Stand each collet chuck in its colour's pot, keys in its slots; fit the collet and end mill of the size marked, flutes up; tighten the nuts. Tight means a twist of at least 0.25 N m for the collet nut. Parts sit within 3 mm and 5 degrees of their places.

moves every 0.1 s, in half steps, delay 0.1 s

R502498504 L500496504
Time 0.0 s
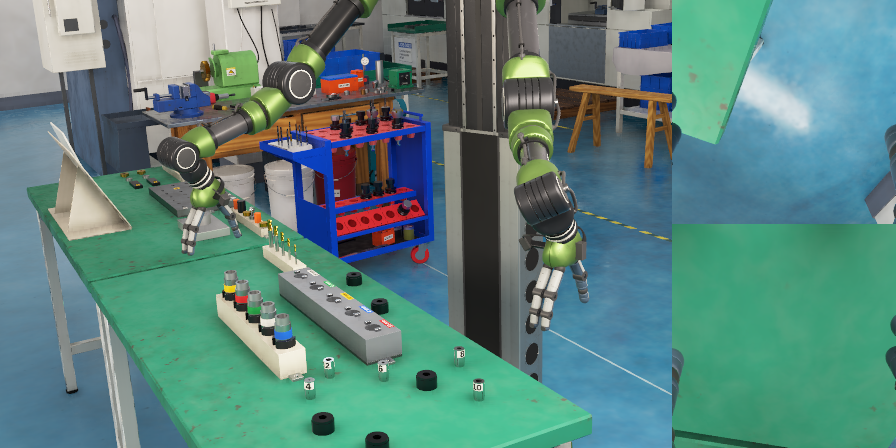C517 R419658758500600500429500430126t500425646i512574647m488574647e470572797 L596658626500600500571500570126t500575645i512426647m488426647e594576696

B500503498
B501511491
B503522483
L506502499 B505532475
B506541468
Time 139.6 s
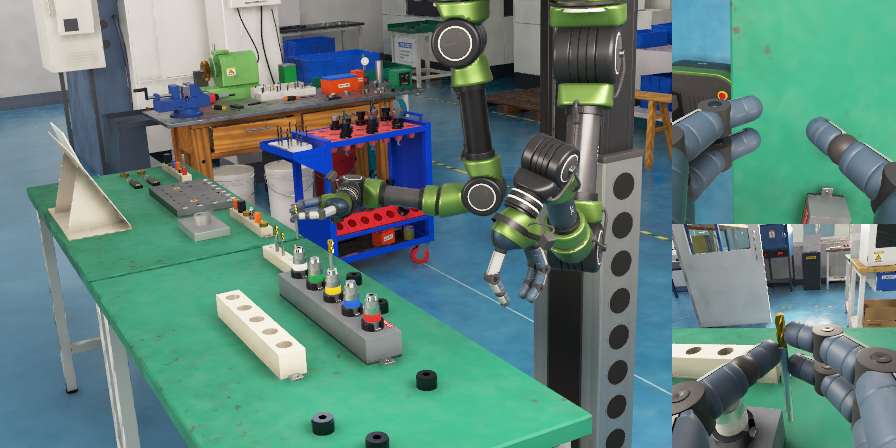C517 R472646758424500436436500576002t500490645i512508647m488508647e587646788 L570642605500600500410500456028t500523646i512478647m488478647e613644671

R543464357500468500500
R541472363500468500500
R536490383499470502500
R527512408499474502500
R517528442500482500500
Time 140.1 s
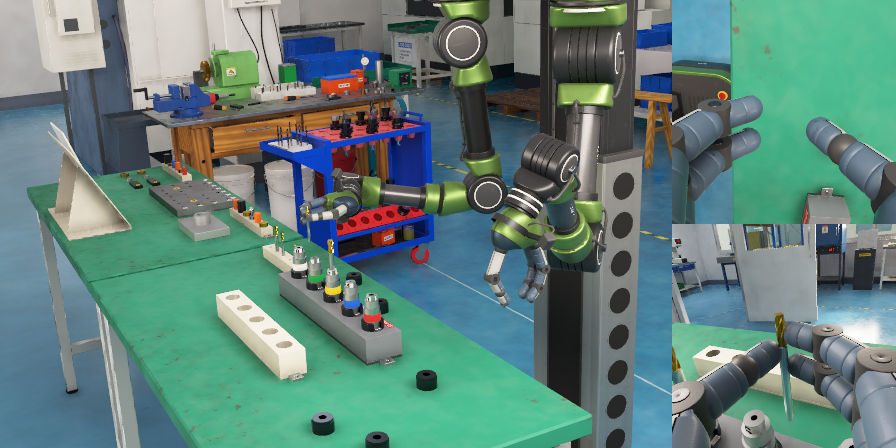C517 R480640731439500421421500561002t500490645i512508647m488508647e586646792 L570642605500600500410500456028t500523646i512478647m488478647e613644671

R508534472500488500500
R504528490
hold
hold
hold
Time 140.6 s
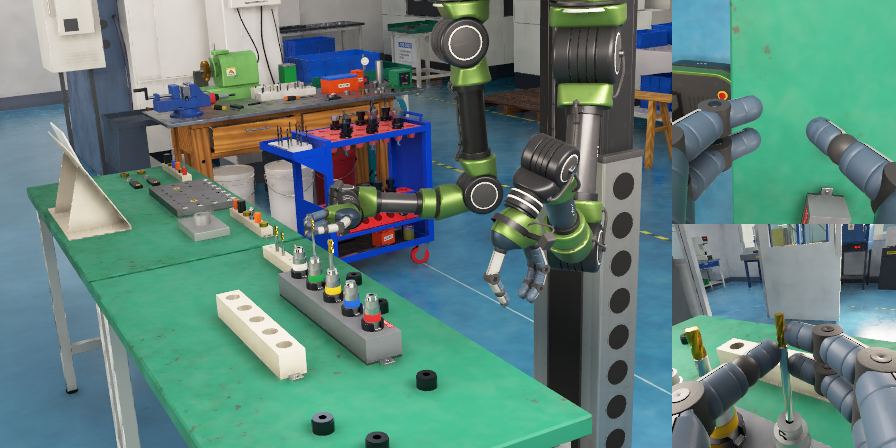C517 R481645725444500417417500556002t500490645i512508647m488508647e584647792 L570642605500600500410500456028t500523646i512478647m488478647e613644671

hold
R500500500
R499500497
R499500497
hold
R500502500
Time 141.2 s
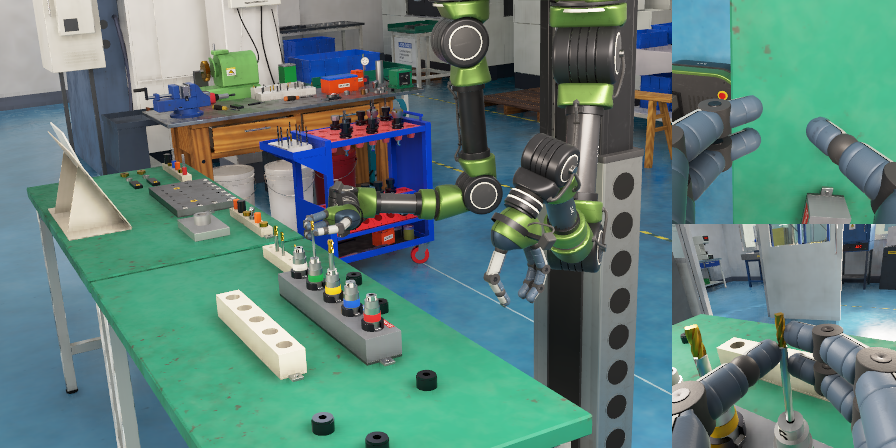C517 R481646725444500417417500556002t500490645i512508647m488508647e583647792 L570642605500600500410500455028t500523646i512478647m488478647e613644671

hold
R502504501t500505498i500493497
R501504503
R501504503
hold
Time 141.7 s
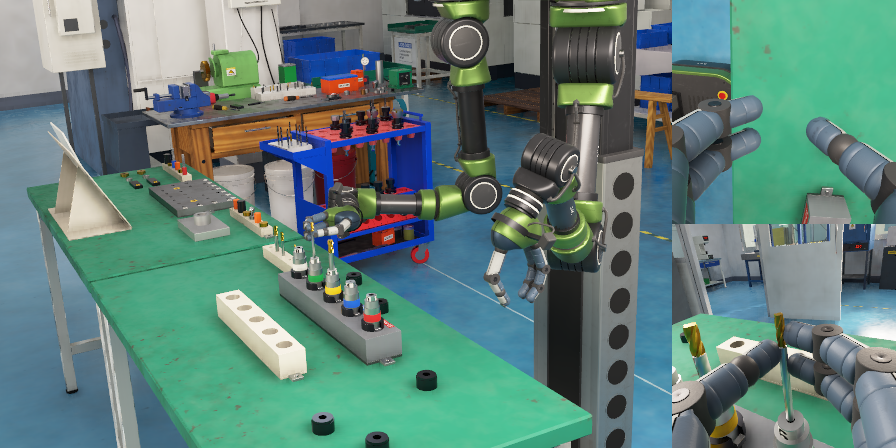C517 R481647725444500417417500556002t500489645i512508647m488508647e583647792 L570642605500600500410500456028t500523646i512478647m488478647e613644671

hold
hold
R502500504
R504504505
R504508505
R502512504
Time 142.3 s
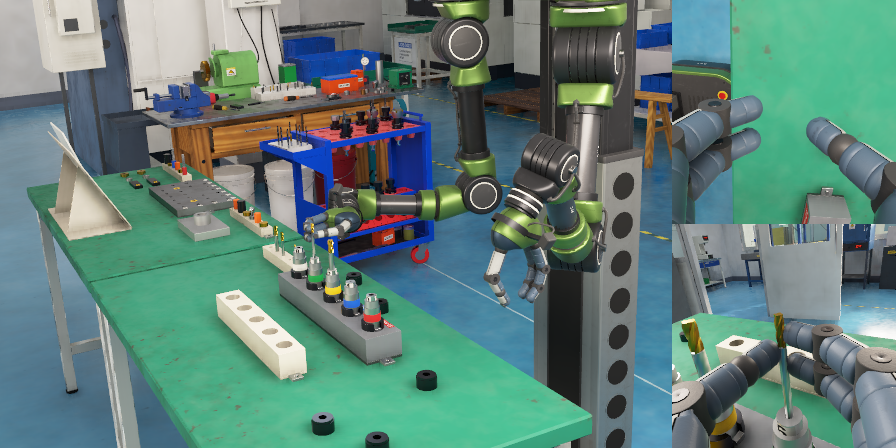C517 R481648725444500417417500556002t500489645i512508647m488508647e583647792 L570642605500600500410500456028t500523646i512478647m488478647e613644671

R502518501
R502524501
R502526501
R502526501
R501522503
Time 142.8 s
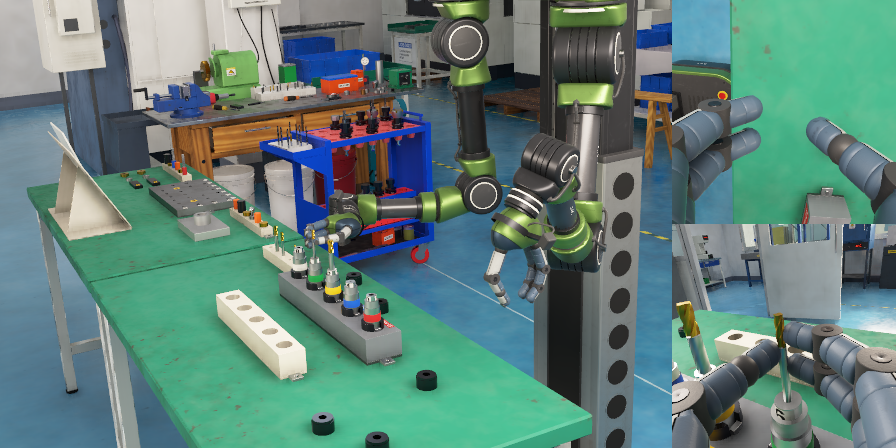C517 R481652725444500417417500556002t500489645i512508647m488508647e583647792 L570642605500600500410500456028t500523646i512478647m488478647e613644671

R501518503
hold
hold
hold
R502500501
hold
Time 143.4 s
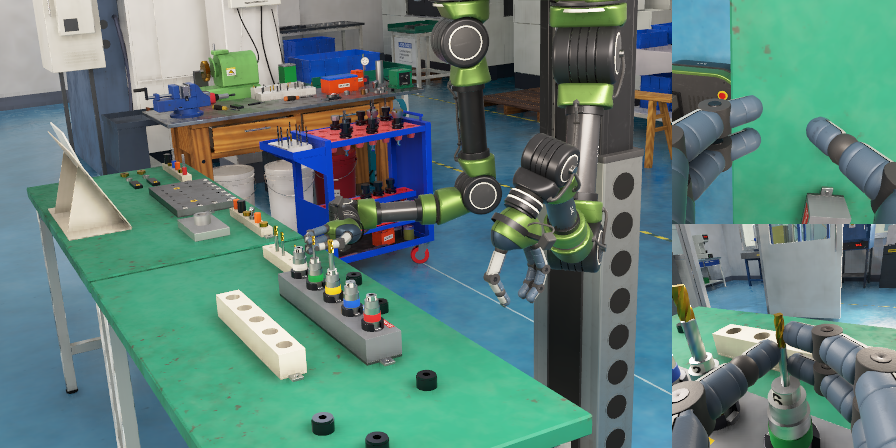C517 R481655725444500417417500556002t500489645i512508647m488508647e583647792 L570642605500600500410500456028t500523646i512478647m488478647e613644671

hold
Rt500503499i500497499m500497499
Rt500499500i500499500m500499500
Rt500498500i500502500m500502500
R504498505t500497500i500503500m500503500
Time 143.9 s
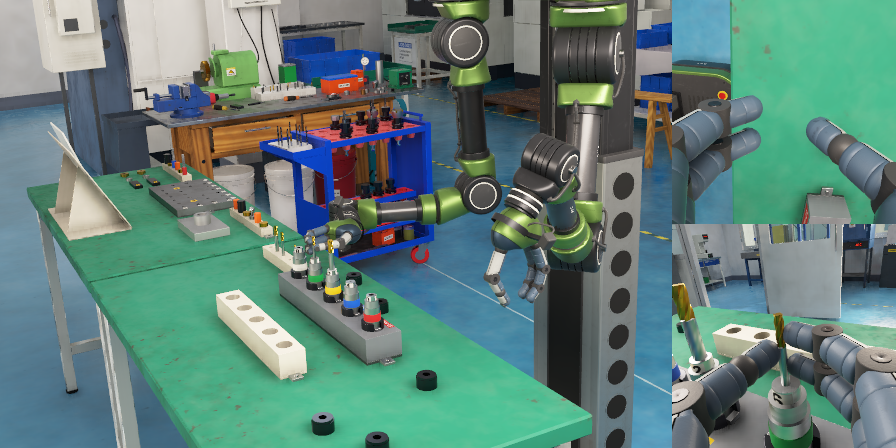C517 R481655725444500417417500556003t500488646i512508647m488509647e583647792 L570642605500600500410500456028t500523646i512478647m488478647e613644671

R517498522t500497500i500504500m500504500
R528500546500502500500t500493500i500509500m500509500
R527510581500512500500i500509500m500509500
R518520610500522500500
R500530635499532502500m500503500
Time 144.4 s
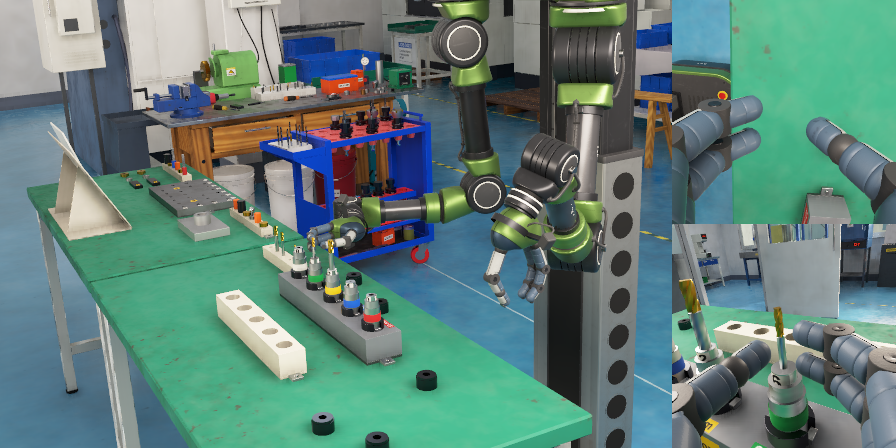C517 R484655733442500419419500558019t500481646i512517647m488517647e589646791 L570642605500600500410500456028t500523646i512478647m488478647e613644671

R485540649500538500500
R477546658500542500500
R472550662500544500500m500500499
R470550665500546500500
R468550664500546500500
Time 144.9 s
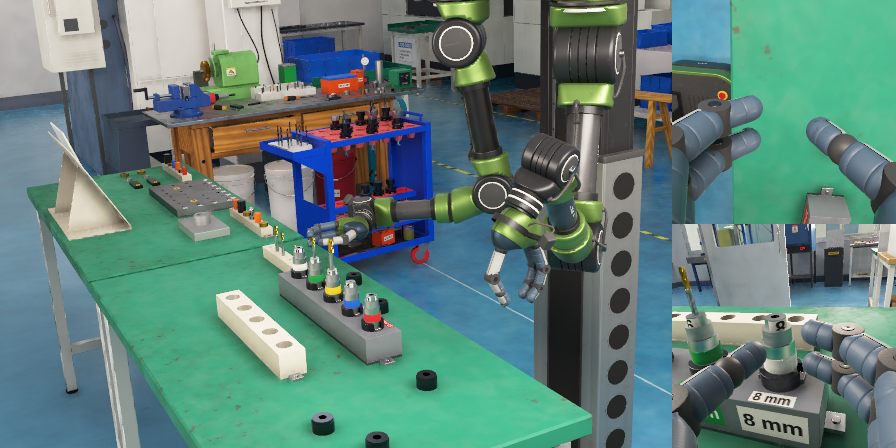C517 R481664763423500436436500577022t500480646i512519647m488519647e591645784 L570642605500600500410500456028t500523646i512478647m488478647e613644671

R468550664500544500500
R467550661500544500500
R468546652500542500500
R467540632500538500500
R463530593501530498500
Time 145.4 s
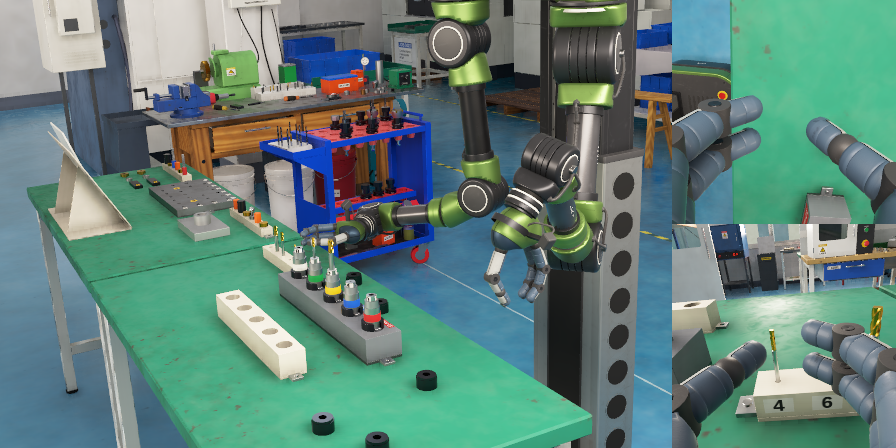C517 R474673795408499461461500592022t500480646i512519647m488519646e582647784 L570642605500600500410500456028t500523646i512478647m488478647e613644671

R460518553501520498500
R469508523
R483504508500506500500
hold
hold
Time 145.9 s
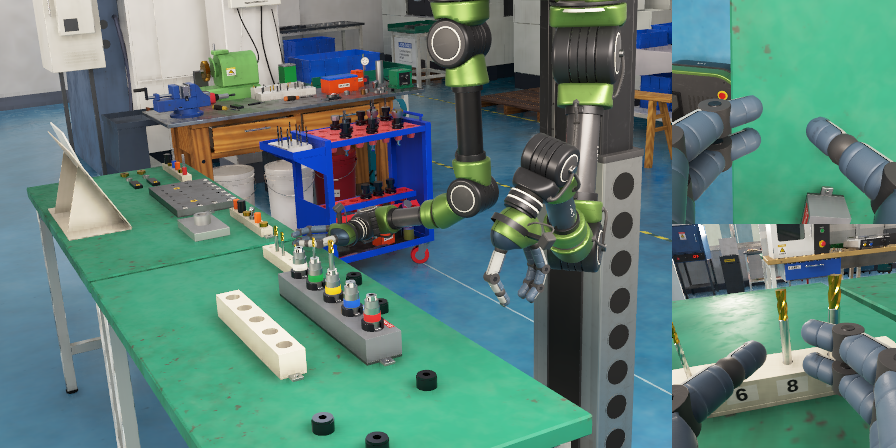C517 R467677804404500471471500596022t500480646i512519647m488519646e579647786 L570642605500600500410500456028t500523646i512478647m488478647e613644671

hold
hold
R482498496
R462498488
R453498485
R455500486
